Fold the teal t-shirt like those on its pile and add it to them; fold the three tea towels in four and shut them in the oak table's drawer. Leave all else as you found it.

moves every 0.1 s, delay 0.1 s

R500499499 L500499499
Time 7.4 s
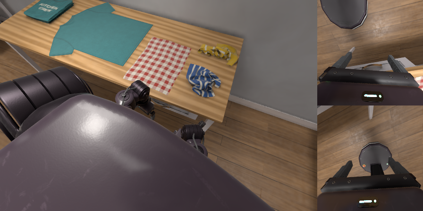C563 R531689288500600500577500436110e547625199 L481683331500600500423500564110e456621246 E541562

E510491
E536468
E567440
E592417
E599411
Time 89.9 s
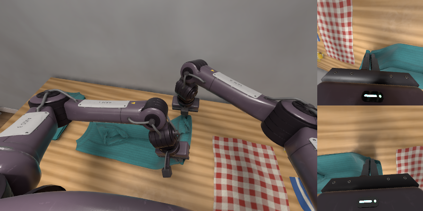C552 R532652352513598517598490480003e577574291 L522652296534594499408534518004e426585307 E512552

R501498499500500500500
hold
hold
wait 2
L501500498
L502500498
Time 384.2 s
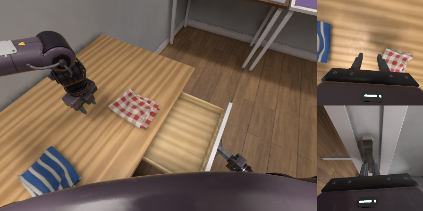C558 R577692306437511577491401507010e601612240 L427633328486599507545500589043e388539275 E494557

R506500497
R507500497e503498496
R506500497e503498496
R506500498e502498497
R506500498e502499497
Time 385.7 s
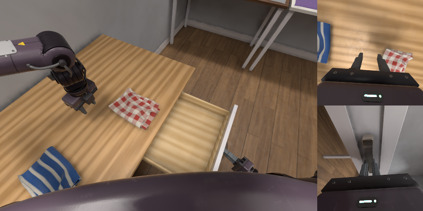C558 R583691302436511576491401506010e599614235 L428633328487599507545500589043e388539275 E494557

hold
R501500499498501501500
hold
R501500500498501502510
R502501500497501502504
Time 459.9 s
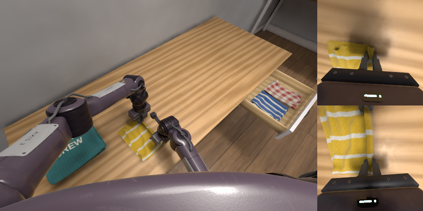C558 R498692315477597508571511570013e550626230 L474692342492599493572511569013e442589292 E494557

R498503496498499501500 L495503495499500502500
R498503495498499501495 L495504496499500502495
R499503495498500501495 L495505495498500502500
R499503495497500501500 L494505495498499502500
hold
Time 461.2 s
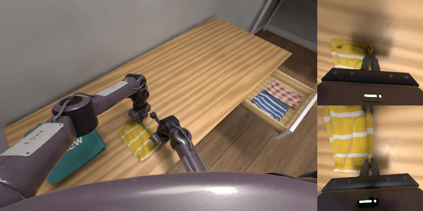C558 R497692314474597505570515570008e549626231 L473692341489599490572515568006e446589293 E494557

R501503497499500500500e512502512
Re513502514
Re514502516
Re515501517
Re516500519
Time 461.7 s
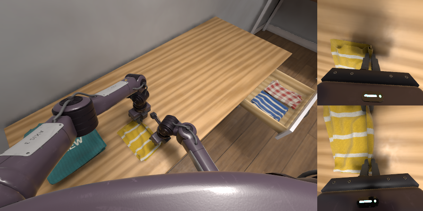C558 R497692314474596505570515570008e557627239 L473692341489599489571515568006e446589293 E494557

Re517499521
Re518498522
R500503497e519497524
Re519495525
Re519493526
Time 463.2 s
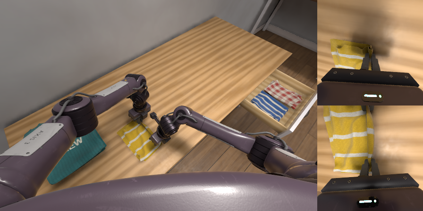C558 R497692314474596505570516569008e582612277 L473692340489599489571516568006e446589293 E494557

R501501497e502483521 L495504496500500500500
R500498496500500498500e499491511 L494501496501500499500
R498491495502501496500e496497506 L493495495502501498500
R496482494503502495500 L492486494503501496500
R496474495504501493500 L493477495505500494500
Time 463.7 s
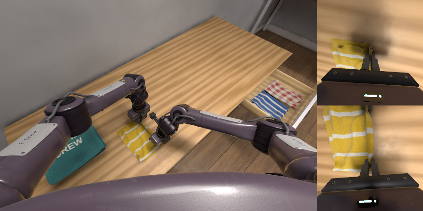C558 R496689312477597507572512569008e582604286 L472689339491599492573513567004e434589291 E494557

R499468498505499492500e489491514 L495469497506498493500
R503465501506497492500e489487518 L498464498507496493500
R506464503506495492500e490483521 L501462500507494493490
R509465505506494492500e490476525 L501463500507493493500e470485496
R510468507506494492500e491469527 L501466500507492493500e472484496
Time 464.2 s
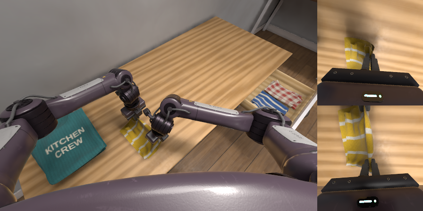C558 R498671313490598517569495573004e578596296 L471672338504600504569495573004e414584287 E494557

R511473508506493493500e493468525 L502471499506491493500
R511477508505490494500e499469519 L502475499506489495500
R512479509505488495500e503471514 L502478498506487496500
R513482510505488495500e506473511 L503481497506487496500
R514485510505488495500e508475508 L504484497506487496500
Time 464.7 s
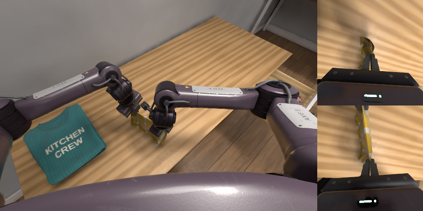C558 R503658318496596526555480581004e578583304 L473659337511598516554481582003e406581283 E494557

R513487511505488496500e510475506 L504486497506487496500
R512489511504487497500e512477503 L504488497505486497500
R512491511504486498500e516477500 L504491496504486499500
R512492512503486499500e520479497 L505492496504486500500
R512493512503486499500e520486494 L506493496504485499500e505495506
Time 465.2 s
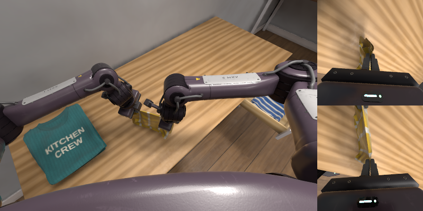C558 R510651325494594534530469590003e587567307 L475652336511595529528469591003e403582281 E494557

R511495512503487499500 L506494496503486499500e506489510
R509496511503488499500 L505496496503488500500e507488511
R507497510502490499500e514502491 L504497496502490500500e507490510
R504499506501494499500 L502498497501493500500e505493507
R502500503501497500500 L500499498
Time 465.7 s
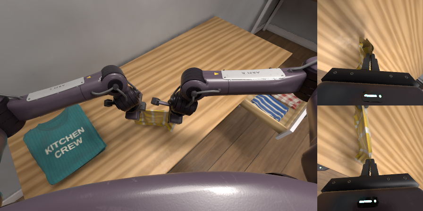C558 R515649332488592536509464593003e595565303 L478649334504593536506464593003e405577286 E494557

L499500499500499500500
hold
hold
hold
hold
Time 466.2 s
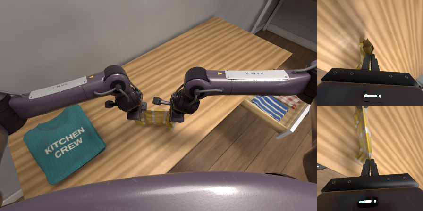C558 R515649332487592537507464593003e596565302 L478649334504593536504464593003e406577286 E494557

B502499498
B505496494
R501500500 B510492489
B515488485
B520485480
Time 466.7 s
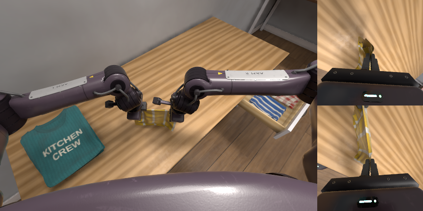C558 R515649333487592537507464593003e598565304 L479649335504593536504463593003e408577289 E494557

B525482474
B529478470
B532475466
B535472463
L501499498 B538470459
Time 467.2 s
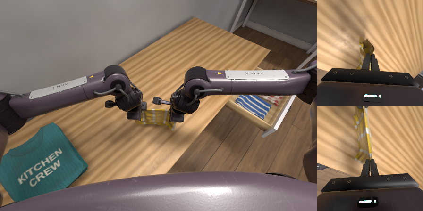C558 R515649333487592537507464593003e599565304 L479650334504593536504464593003e409577290 E494557

B540467456
B542465454
B545464452
B546463450
B547462449
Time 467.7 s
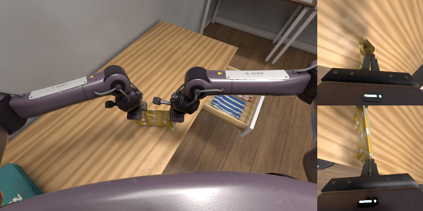C558 R515649333487592537507464593003e599565303 L478650334504593536504464593003e409577291 E494557

B547462449
B547462449
B547462449
B546463451
B544464453
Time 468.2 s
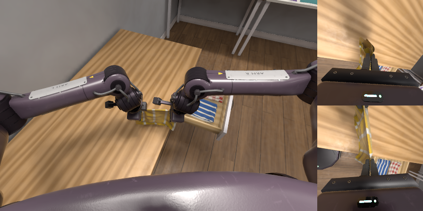C558 R515649332487592537507464593003e599565303 L478650334504593536504464593003e409577290 E494557

B542466454
B540468457
B537471460
B534473463
B531476467
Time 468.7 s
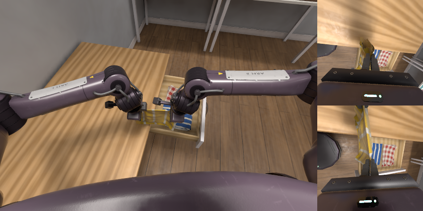C558 R515649332487592537507464593003e598565302 L478650334503593536504464593003e408577288 E494557

B527479472
B523482476
B518486480
B514490485
B509493491
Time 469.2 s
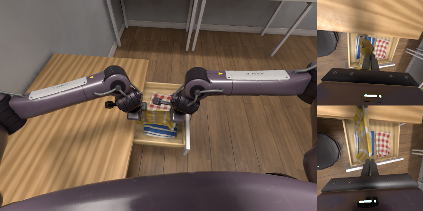C558 R515649332487592537507464593003e596565302 L478650333503593536504464593003e406577286 E494557

B504497496
hold
hold
hold
hold
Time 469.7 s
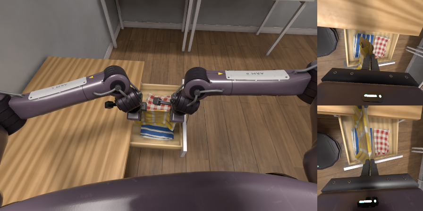C558 R515649332487592537507464593003e596565303 L478649334504593536504464593003e406577286 E494557

hold
hold
hold
hold
R500499498500500500500 L499499498500500500500
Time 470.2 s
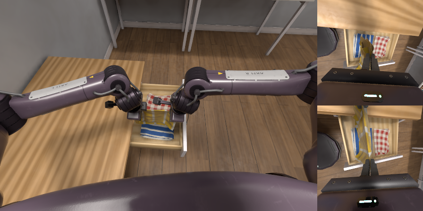C558 R515649332487592537507464593003e596565302 L478650334504593536504464593003e406577285 E494557

R500499499
hold
hold
hold
hold
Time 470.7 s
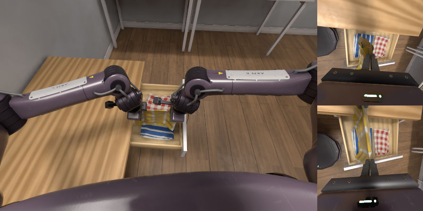C558 R515649333487592537507464593003e596565302 L478650334504593536503464593003e406577286 E494557

hold
hold
hold
hold
R500500499 L500500499
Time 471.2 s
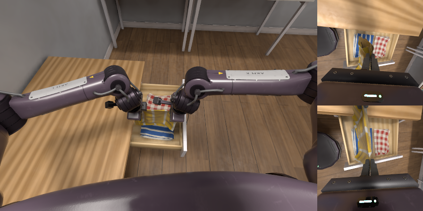C558 R515649333487592537507464593003e596565302 L478649334504593536503464593003e406577286 E494557

R500504499e498505501 L500503499e501504500
R500511499e498512501 L499510499e500511500
R500517499e499519501 L499517499e500518500
R500522499e499523500 L499523499e500522500
R500527499e499525500 L499527499e500524499
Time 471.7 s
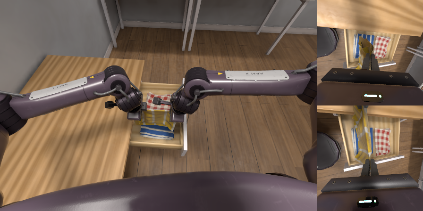C558 R515649333487592537507464593003e596566302 L478650334504593536503464593003e406579286 E494557

R500524499e499523500 L500523499e500522499
R500519499e499519500 L500518498e500519500
R500517499e499518501 L500517498e500518500
R500517499e499518501 L499517499e500518501
R500518499e499520501 L499518499e500519501
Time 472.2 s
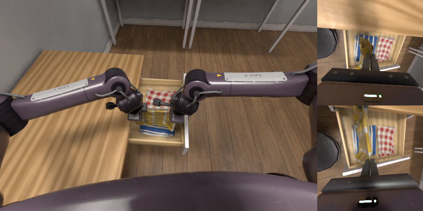C558 R515651333487592537507464593003e596567302 L478652334504593536503464593003e406579285 E494557

R500519499e499521500 L500520499e500521500
R500518499e499520500 L500518499e500520500
R501512499e500516501 L500511499e500516501
Re500509501 L499504499e499509501
hold
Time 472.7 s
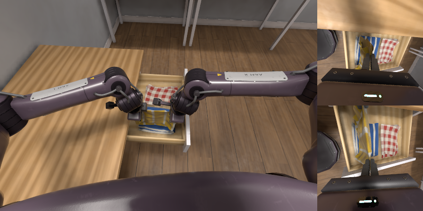C558 R515649333487592537507464593003e596565302 L478650334504593536503464593003e406577286 E494557

hold
hold
R500501499
hold
hold
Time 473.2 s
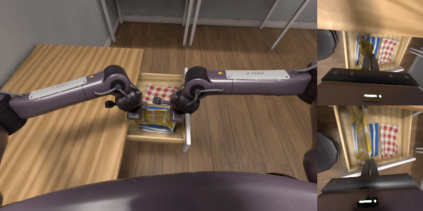C558 R515649333487592537507464593003e596565302 L478649334504593536503464593003e406577286 E494557

R500502497 L500502498
R500505496500501500500 L500504496500501500500
R500509494 L501508495
R500513493499501500500 L501512495499502501500
R500517494499502500500 L501515496499503501500
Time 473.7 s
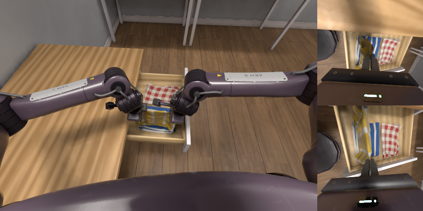C558 R515652331487592536508464593003e596567302 L479653333504593536505464593003e406579285 E494557

R500519496499502501500 L501517498499502501500
R500520499498501502500 L500519500498501501500
R501521502497500502500 L500520503497501502500
R501520506496500503500 L500520506496500502500
R501519508496500503500 L501519507496500502500
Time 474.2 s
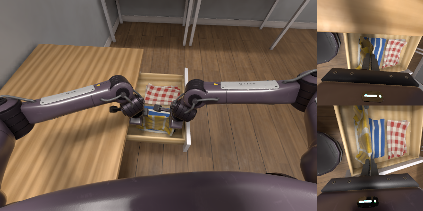C558 R515663331486594532510469594003e596572301 L479663334502595531508469595003e410582286 E494557

R501517510497499502500e497503501 L501517510497500502500
R501516512497499502500e494502503 L500516512497500502500
R501515514497500502500 L500515513497500501500
R501515514497500502500 L501514514497500501500
R501513514497499501500 L501514515497500502500
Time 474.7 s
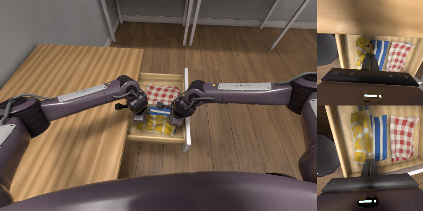C558 R515672337482595526511475596003e594574301 L479672340499597525508475596003e416584288 E494557

R501513515497499501500 L500513515497500502500
R501513515497500502500 L500513515497500501500
R501513515497500502500 L501513515497500501500
R501513515497500501500 L501513515498499502500
R501513515498500501500 L500513515498499502500
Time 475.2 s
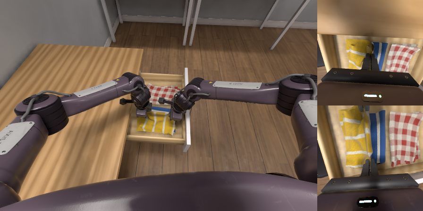C558 R516680346479596520510482598003e589577302 L480680349496598519509482598003e428586291 E494557

R501512516498499501500 L500512515498500501500
R501512516498499501500 L501511516
R501510514 L500509514499500501500
R501507512 L500507512
R501504509 L500504508500500500500
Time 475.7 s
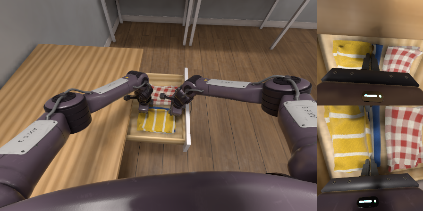C558 R517688356477596516510486599003e581581304 L480688359494599515508486599003e447586293 E494557

R500502505 L500501504
R500500502 L499499501
hold
hold
hold
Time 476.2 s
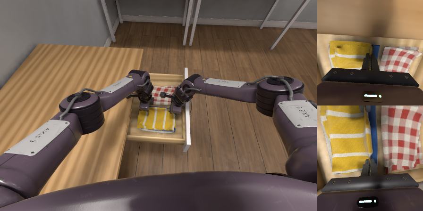C558 R517689358477596516510486598003e579581304 L481689361494599515509485599003e451586293 E494557

hold
hold
L498499496
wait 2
L498498497
hold
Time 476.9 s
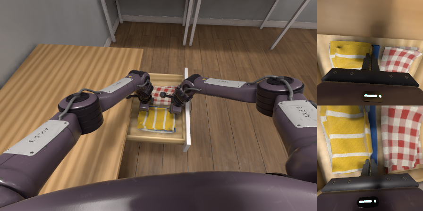C558 R517689358477596516510486598003e579581304 L480689361494599515508485599003e450586293 E494557

hold
R500499501 L499498500500501500510
R499499503500500500508 L499498502500500500508
R499499502 L499498501
R500499501501501500516 L500498500500500499515
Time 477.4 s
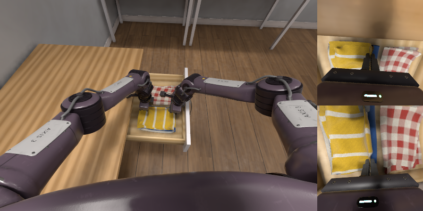C558 R516689359477596516510486599004e579581305 L480689362494599515508486599003e452586293 E494557

L499498499
R499499500500500500523 L499498498501501500515
hold
R499498499501500500507 L499498498500500500514
R500499499
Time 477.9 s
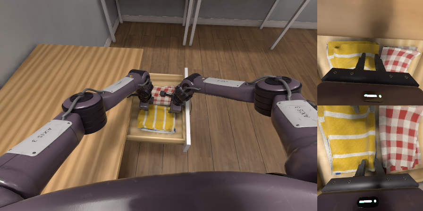C558 R516689360477596517510485598034e579581305 L481689363494599515509485598034e454586293 E494557

R501499500 L500498498501500500500
R500499502 L499498501
R499499506501500500500 L499498505502500499500
R500500508 L502497509503500499500e517500496
R501500509502500500500 L500498508e514501496
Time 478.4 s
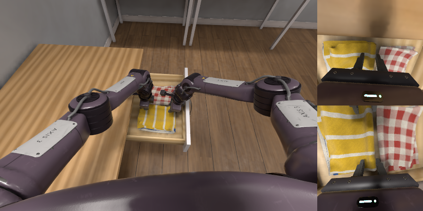C558 R517689363477595518510484598034e577582305 L481688368495598519509482598034e459585292 E494557

R500500510 L497501503501500501500
R500499510502500499500 L498500506
R500498512503501499500 L500499508503500500500
R501494512504501499500 L498494508503500500500e487509498
R500485508 L499483508503500499500e476511499
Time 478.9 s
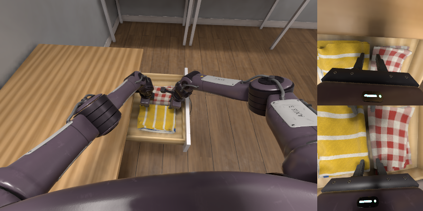C558 R517689369478595523511479597034e574582306 L481689373494598521509479597034e459587291 E494557

R500476505502500499500e503487505 L498476503502500498500e472511499
R499473502e505485505 L498473499e474508498
R500474499501500499500e506487503 L499473496501500499500e480504499
R500476495 L500474495501500498500
R500477494500500499500 L499476493
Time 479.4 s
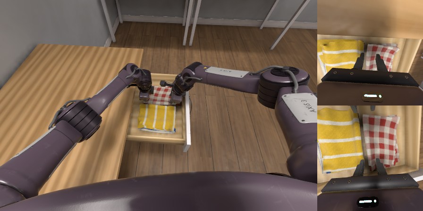C558 R517677371479594525511477597034e579575307 L481677374496597524509476597034e447592290 E494557

R499480493 L499480492
R498484492500500499500 L499484492
R499489494 L499489493
R500493496 L499493495
R499497497
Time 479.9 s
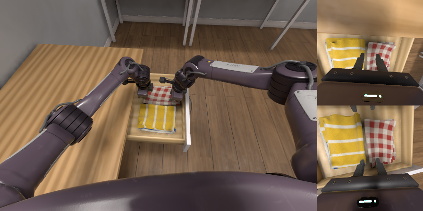C558 R517668368480595525511476597034e583571307 L481668371497597524508476597034e440594288 E494557

R499499498
L500499498500500499500
hold
hold
hold
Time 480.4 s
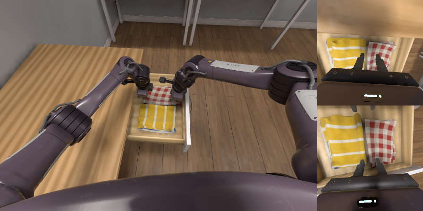C558 R517668368480595525510476597034e584571307 L481668370498597524508476597034e440594288 E494557

L500499499
L501499499
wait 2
L499499499
hold
R500499499500500500503
R502496499501500500500 L499495497
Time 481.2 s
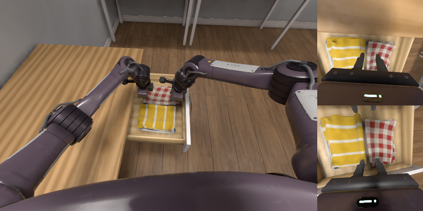C558 R517668368480595525510477597034e584571307 L481668371498597524508476597034e440594288 E494557

R505491498502499500508 L499488496501500500507
R510483497505497501500 L500477493502498499500
R515477496507495502500 L500468490502497499500
R512482497506497502500 L499474493e501506496
R505492498 L500489497501499500500e509512491
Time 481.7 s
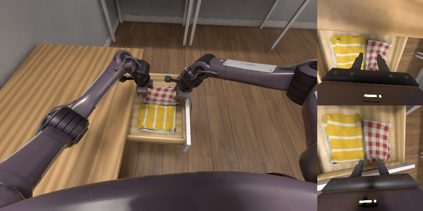C558 R523660367476592532506468595042e594567303 L481656368498596527505473596041e437597287 E494557

R500499499500499500500 L500500499500500500500e512516488
Le512516487
Le511515487
Le510513487
Le508511488
